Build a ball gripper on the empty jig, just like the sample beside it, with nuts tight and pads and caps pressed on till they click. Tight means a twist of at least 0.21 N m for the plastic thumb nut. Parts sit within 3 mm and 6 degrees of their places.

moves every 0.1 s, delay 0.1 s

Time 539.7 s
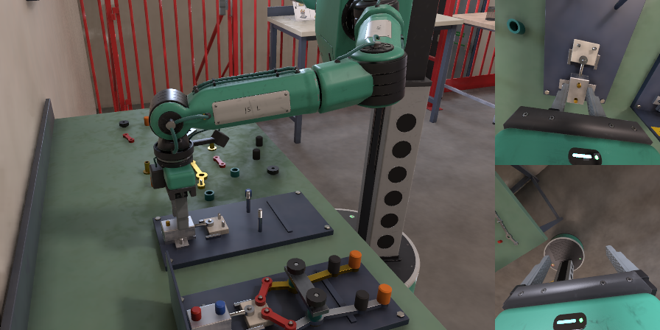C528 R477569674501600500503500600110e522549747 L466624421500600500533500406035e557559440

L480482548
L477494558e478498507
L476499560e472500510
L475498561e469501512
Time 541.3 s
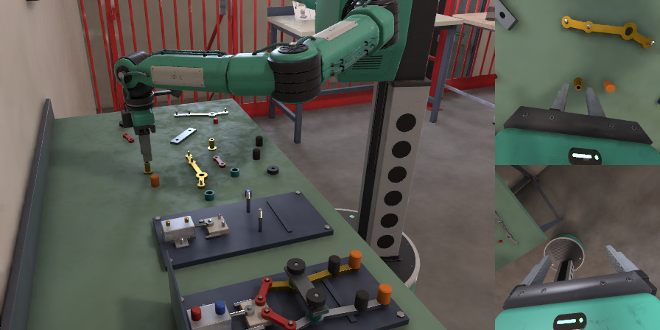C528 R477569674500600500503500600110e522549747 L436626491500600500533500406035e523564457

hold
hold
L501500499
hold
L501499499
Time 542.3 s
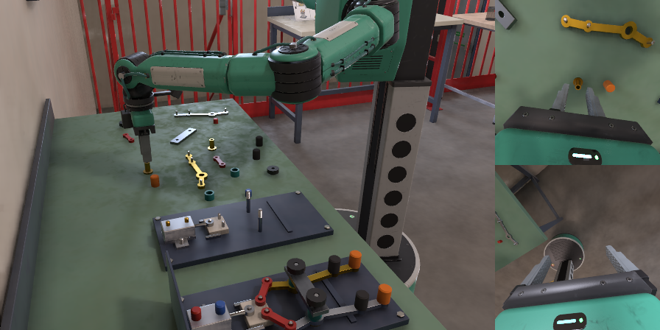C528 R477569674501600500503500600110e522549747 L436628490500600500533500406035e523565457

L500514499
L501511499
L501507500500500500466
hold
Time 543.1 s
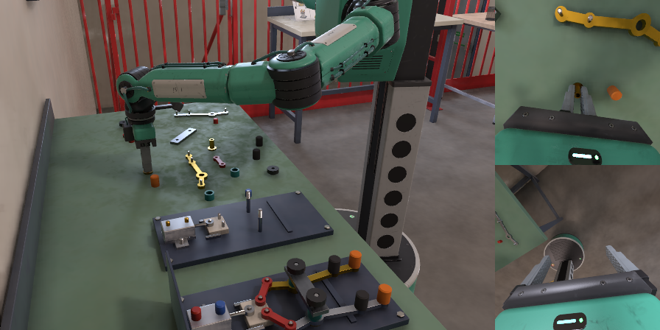C528 R477569674501600500503500600110e522549747 L436634490500600500532500405012e523567457

L504475497
L511463489
L520457480e518480485
L531462471e528482480
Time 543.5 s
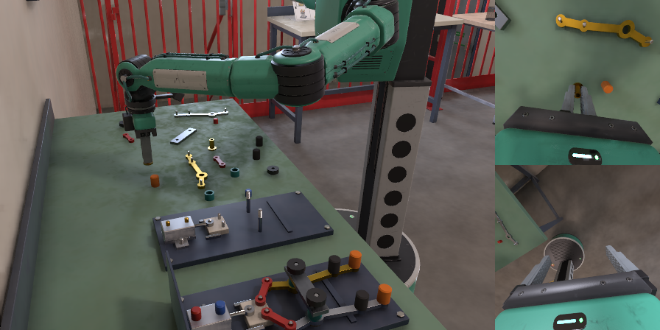C528 R477569674501600500503500600110e522549747 L438625488499600500532500405012e526564455

L540471464
L544482460
L546491458
L545496458
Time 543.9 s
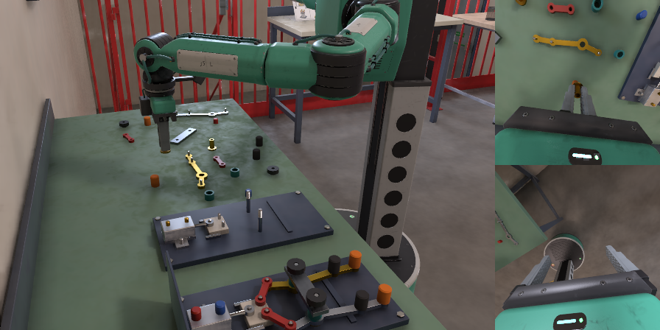C528 R477569674501600500503500600110e522549747 L454612473499600500532500405012e543558445

L545497457
L546499455
L546500455
L546500454
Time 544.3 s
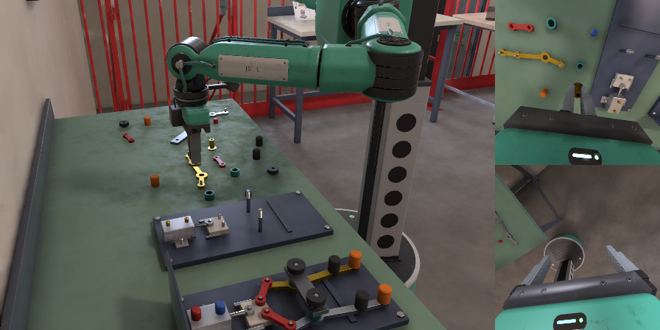C528 R477569674501600500503500600110e522549747 L473611455499600500532501405012e566556438

L545500455499499499500
L544499456
L541498458
L536500465
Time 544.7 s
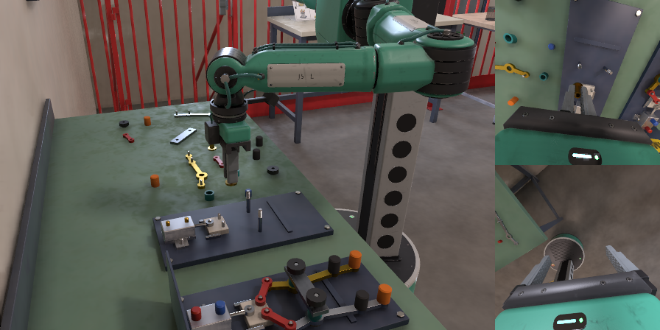C528 R477569674501600500503500600110e522549747 L493612435500600500533500406012e586554437

L530504474500500500500e524498501
L517509487e512501501
L506513496e502502500
L500509500
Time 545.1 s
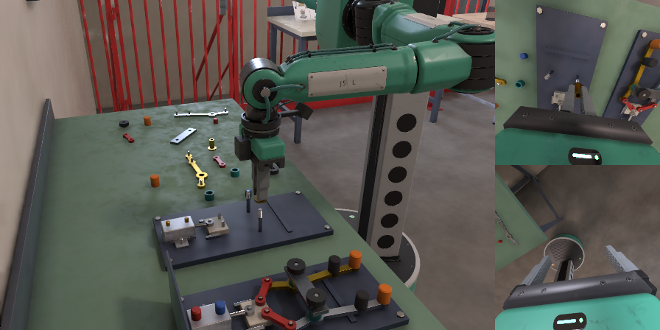C528 R477569674501600500503500600110e522549747 L505614424500600500533500406012e597552438

L500503501
hold
hold
hold
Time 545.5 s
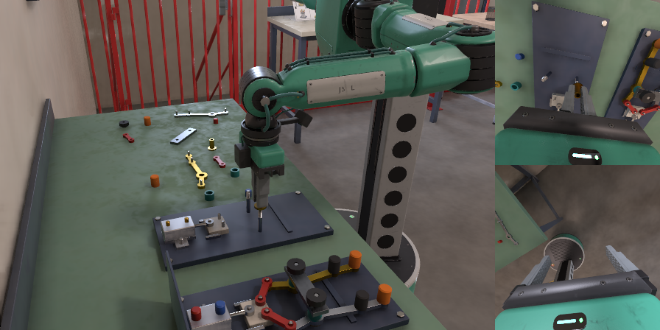C528 R477569674501600500503500600110e522549747 L505617423500600500533500406012e597553438

hold
hold
L500498502
hold
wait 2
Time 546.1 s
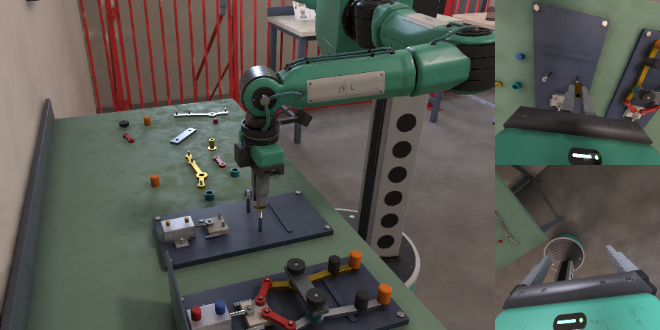C528 R477569674501600500503500600110e522549747 L505617424500600500533500406012e597553438

L501501501
L501502501
L500502501
L500502501
L501503501
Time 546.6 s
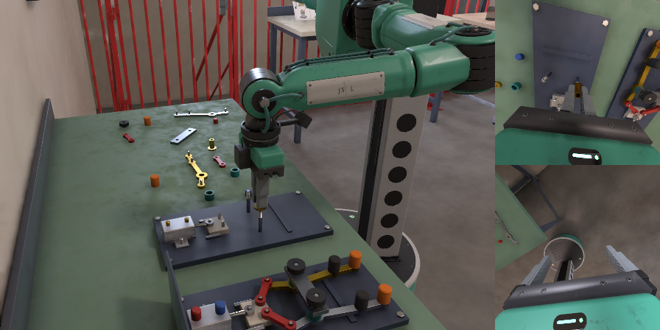C528 R477569674501600500503500600110e522549747 L504618424500600500533500406012e596553438

L502504501
L502504501
L501504500
L501504500
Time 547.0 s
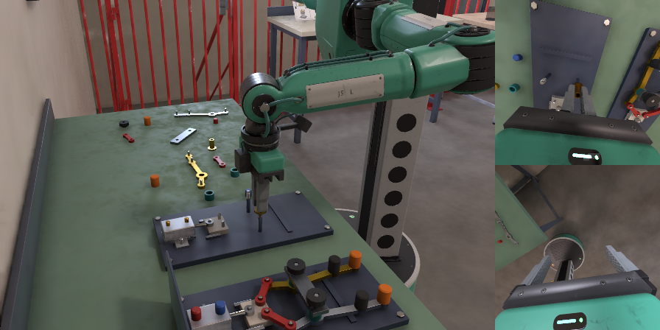C528 R477569674501600500503500600110e522549747 L505620424500600500533500406012e596553438

L501504501
L501504501
L501503501
L501502501
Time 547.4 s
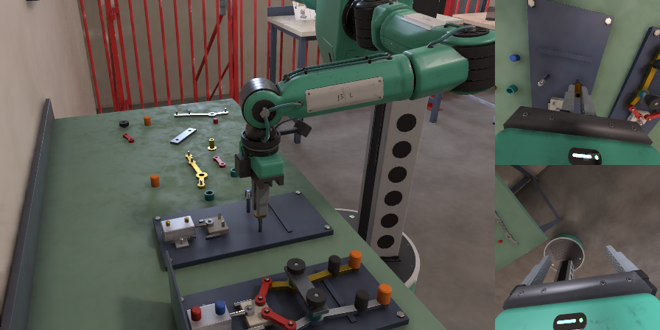C528 R477569674501600500503500600110e522549747 L505622424500600500533500406012e596553438

L501501502
L501501501
L501500500
L501501500
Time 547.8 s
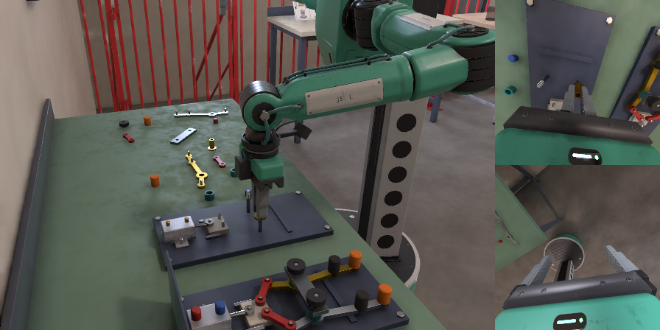C528 R477569674501600500503500600110e522549747 L505624424500600500533500406012e596553438

L501501501
L501501501
L501502501
hold
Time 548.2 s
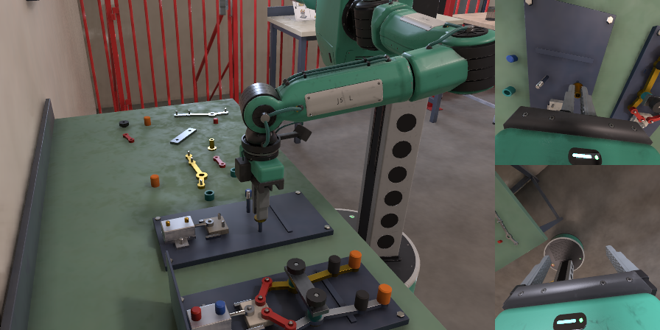C528 R477569674501600500503500600110e522549747 L505624424500600500533500406012e596553438

hold
hold
L500505501
L500511501
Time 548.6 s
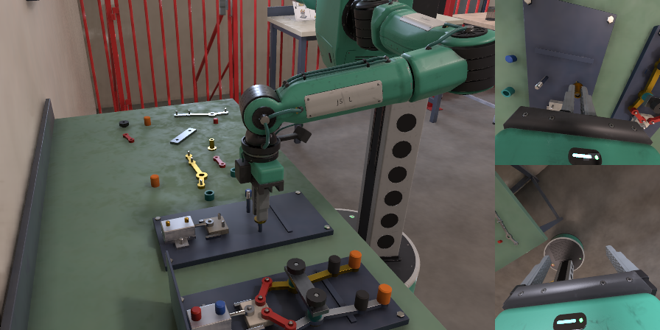C528 R477569674501600500503500600110e522549747 L505626424500600500533500406012e595553438

L500513500
L500511500
L500508501
L500504501500500500515
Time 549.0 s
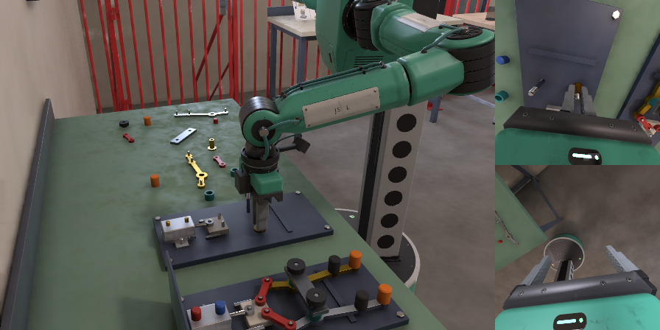C528 R477569674500600500503500600110e522549747 L505631424500600500533500406012e594553438

L500501501500500500508
hold
hold
L502497501
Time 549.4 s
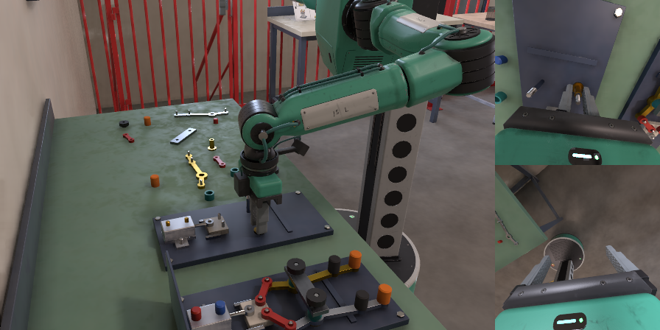C528 R477569674501600500503500600110e522549747 L504632424500600500533500406020e593553438

L502486501
L500473503500500501515
L497464513
L493463525
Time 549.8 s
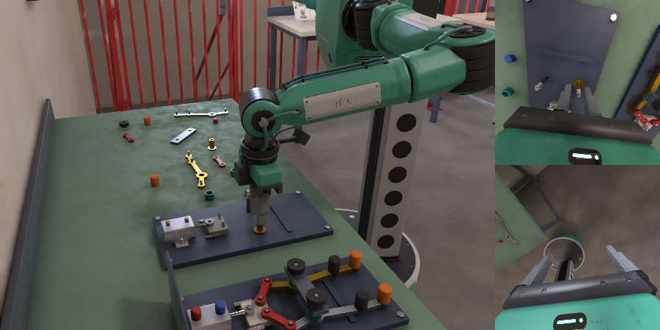C528 R477569674501600500503500600110e522549747 L504622426499600500533500406035e596552438

L488475543
L483490557
L482499565
L483501566
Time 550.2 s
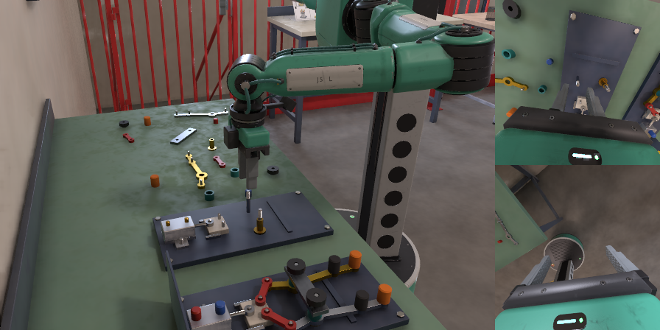C528 R477569674501600500503500600110e522549747 L498616445499600500533500406035e592553438

L483499564
L481498564
L481499563e454505503
L481500563e451503505
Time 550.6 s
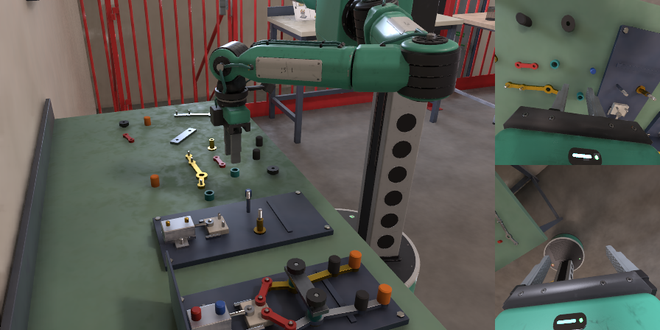C528 R477569674501600500503500600110e522549747 L488616476500600500533500406035e573556438

L483500563
L484499565
L484498564
L483500565
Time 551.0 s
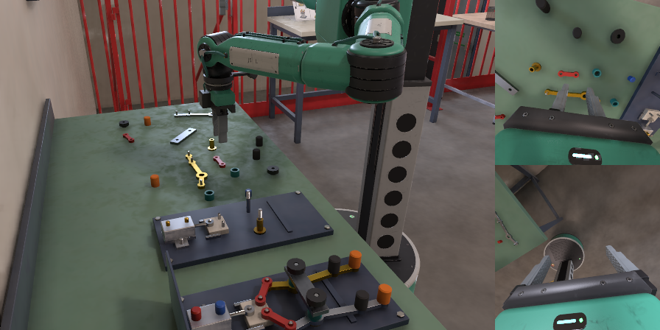C528 R477569674501600500503500600110e522549747 L481616500500600500533500406035e557558440

L485506559e446505524
L488513548e456506523
L493520529
L498523512501500500500
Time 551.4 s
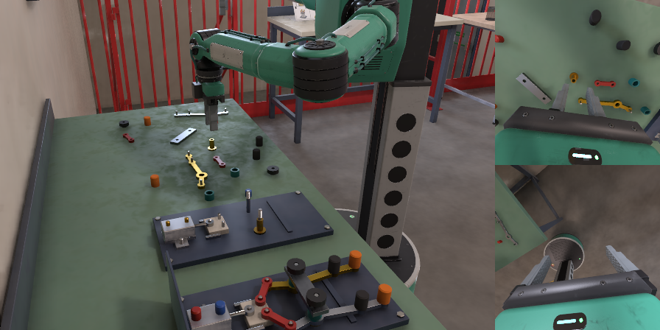C528 R477569674501600500503500600110e522549747 L474620523500600499533499406035e534561450

L501515502
L501505500
hold
hold
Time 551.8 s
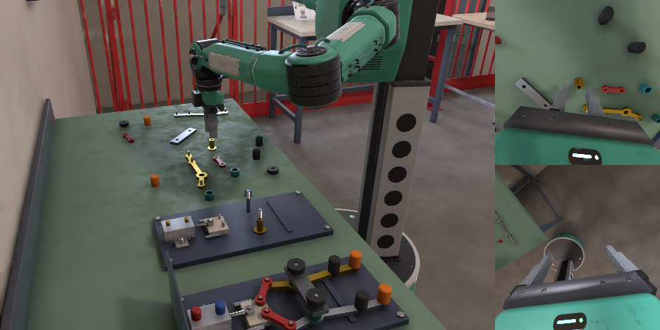C528 R477569674500600500503500600110e522549747 L474626524500600500533500406035e531564451

hold
hold
L502499498
hold
hold
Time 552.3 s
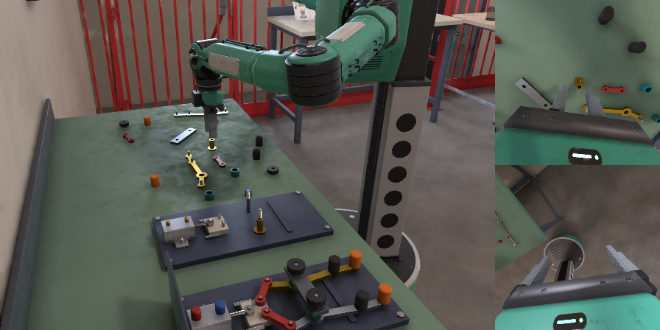C528 R477569674501600500503500600110e522549747 L474626524500600500533500406035e531564451

hold
L501506499
L502513499
L501517499
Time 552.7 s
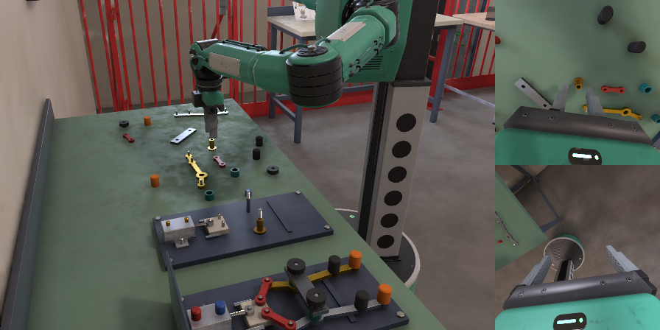C528 R477569674501600500503500600110e522549747 L474627524500600500533500406035e532564451

L500516499
L500512499
L501507499500500500465
L502503500
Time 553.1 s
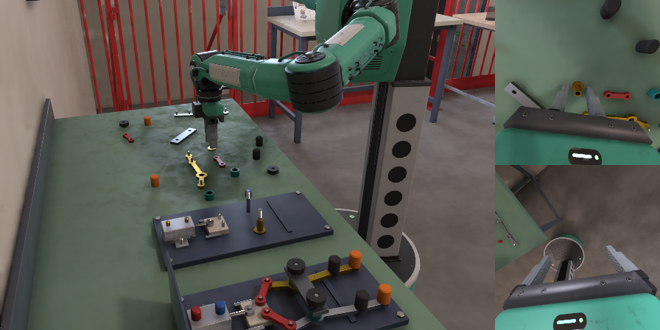C528 R477569674501600500503500600110e522549747 L474634523500600500533500406035e532567452

hold
hold
L501497500
L502487499
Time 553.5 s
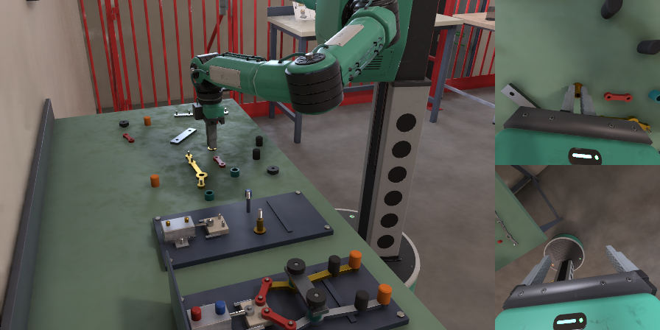C528 R477569674501600500503500600110e522549747 L474635523500600500533500406012e532567451

L503474497
L506463486
L509457472e523481486
L513463456e535481482
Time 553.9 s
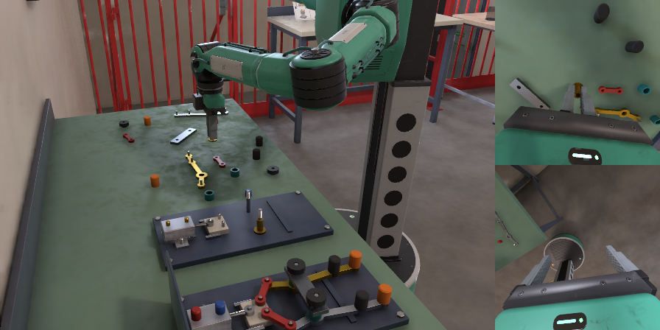C528 R477569674501600500503500600110e522549747 L475625521500600500533500406012e535564449

L517473444e547485479
L518485440
L517491439
L518496439
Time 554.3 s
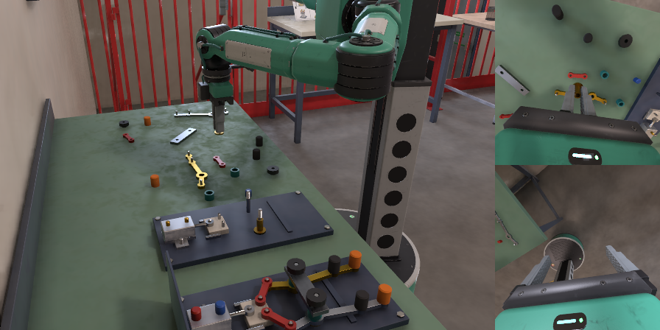C528 R477569674501600500503500600110e522549747 L482612496500600501533501406012e560557439

L518498438
L518499438499500500500
L518499438
L519499438
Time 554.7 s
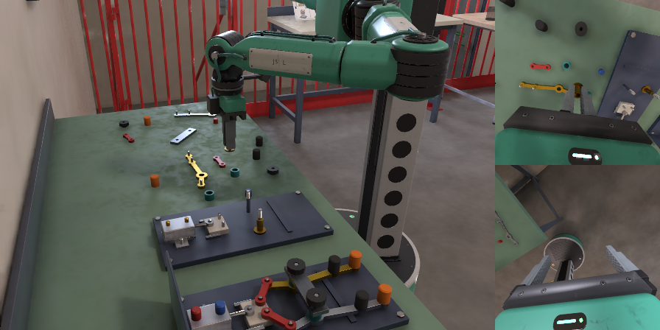C528 R477569674501600500503500600110e522549747 L489612472500600501533501406012e576555437

L519499440
L516500448
L512503459
L508509476
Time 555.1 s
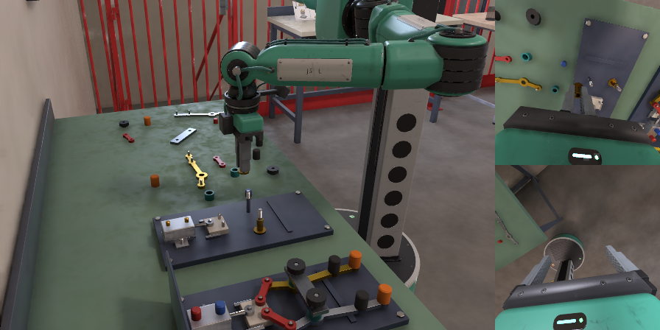C528 R477569674500600500503500600110e522549747 L497612447500600501533500406012e590553437

L504514492
L501510500
hold
hold
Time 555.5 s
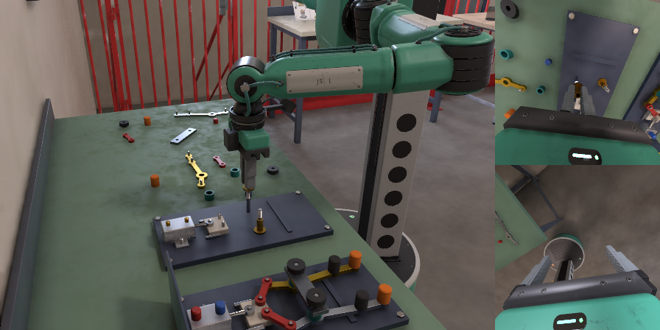C528 R477569674501600500503500600110e522549747 L499617440500600500533500406012e592553438

hold
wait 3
L501499502
hold
hold
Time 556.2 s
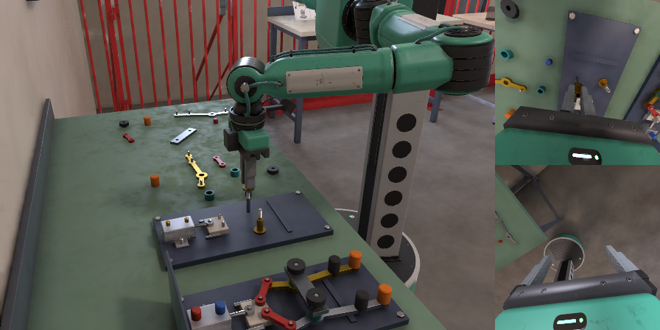C528 R477569674501600500503500600110e522549747 L499617441500600500533500406012e592553438

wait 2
L501501501
L501502501
L501503501
L500503501
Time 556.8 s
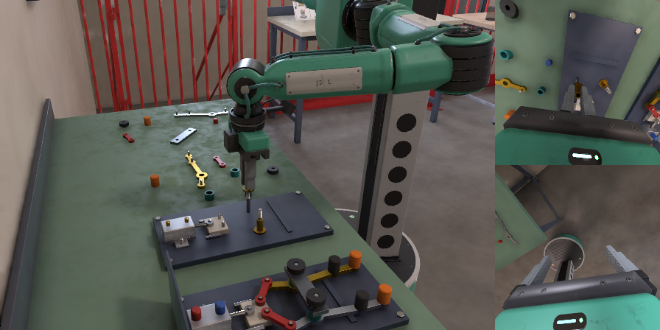C528 R477569674501600500503500600110e522549747 L499618441500600500533500406012e592553438

L500503501
L501504500
L501504500
L501504501
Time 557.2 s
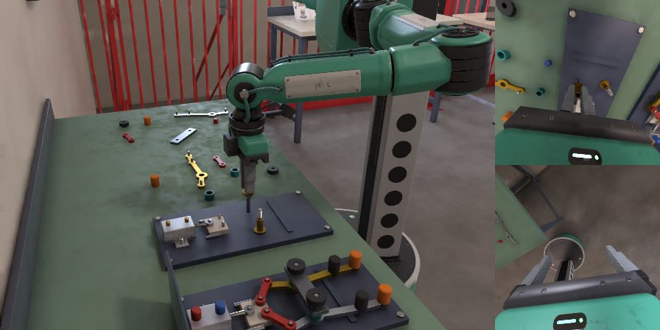C528 R477569674501600500503500600110e522549747 L499620441500600500533500406012e591553438

L501504501
L501504501
L502503501
L502502501
